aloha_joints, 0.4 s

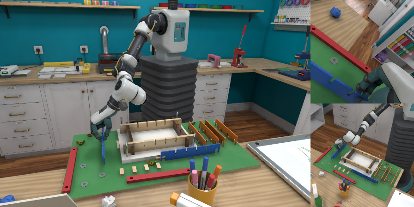R joints 13 41 72 4 -95 98, 357 -636 71, 1 0 -100, -35 -94 -1, 0, tips 15 39 124, 24 53 125, 5 53 125, -9 41 57, -21 40 52. Torso joints 462. Base. Camera 1050 -858 522, -76 52 -39, 56 83 2
[0.225, 0.723, 1.260, 0.064, -1.650, 1.706, 0.00, 0.015, 0.039, 0.124, 0.024, 0.053, 0.125, 0.005, 0.053, 0.125, -0.009, 0.041, 0.057, -0.021, 0.040, 0.052, 0.462, 0.000, 0.000, 0.000]

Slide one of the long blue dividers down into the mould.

[0.178, 0.854, 1.523, 0.194, -1.814, 1.661, 0.00, 0.017, 0.054, 0.118, 0.022, 0.046, 0.123, 0.005, 0.046, 0.121, -0.010, 0.042, 0.056, -0.021, 0.041, 0.051, 0.462, 0.000, 0.000, 0.000]
